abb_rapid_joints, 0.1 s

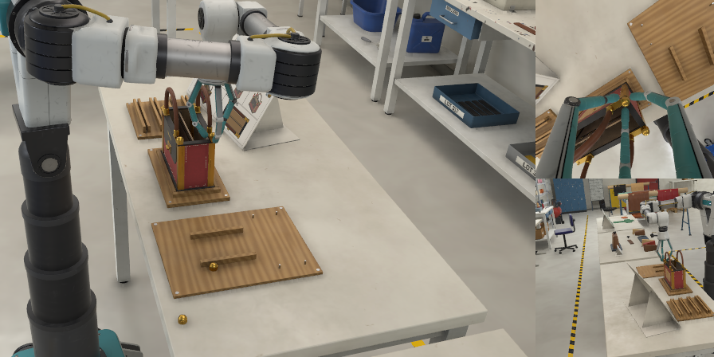R joints 86 23 -94 106 -95 85 62, 398 30 160, 0 1 -100, -93 -35 -1, 24, tips 0 -19 199, 17 8 199, -15 10 198. Torso joints 477. Base. Camera -138 -1256 909, 41 75 -53, 90 -43 8
MoveAbsJ [86.4,23.3,-94.1,106.3,-95.3,85.4,62.5], vmax, fine, tool0;
g_MoveTo 23.9;
Set_thumb [0.0,-18.5,198.7];
Set_index [17.1,8.0,199.2];
Set_middle [-14.8,9.5,198.4];
Set_torso [477.3];
Set_base [0.0,0.0,0.0];

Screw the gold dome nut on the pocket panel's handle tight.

MoveAbsJ [86.9,23.2,-94.7,106.0,-94.6,84.8,28.8], vmax, fine, tool0;
g_MoveTo 23.5;
Set_thumb [0.0,-17.5,199.7];
Set_index [14.2,8.0,199.1];
Set_middle [-14.8,8.5,199.4];
Set_base [0.0,-0.1,0.0];
